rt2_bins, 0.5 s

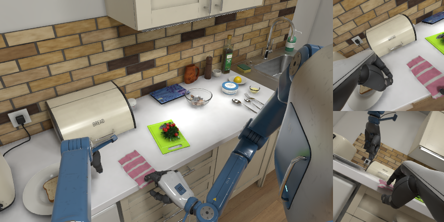R 574 -196 909, 72 -38 -57, 43 -40 81, 24, tips 21 35 176, 21 99 178, 9 61 106, -14 57 94, -30 55 84. L 773 -164 1020, -16 -16 -97, -72 69 0, 0, tips 20 -58 175, 25 -75 179, 9 -62 97, -14 -59 86, -30 -57 78. Camera 370 439 1765, 16 -80 -58, -98 -19 -2

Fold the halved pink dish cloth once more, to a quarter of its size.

0 144 113 129 130 129 126 211 128 128 128 128 128 128 128 128 128 128 128 128 128 128 128 128 128 128 128 128 128 255 128 128 128 128 128 128 128 128 128 128 128 128 128 128 128
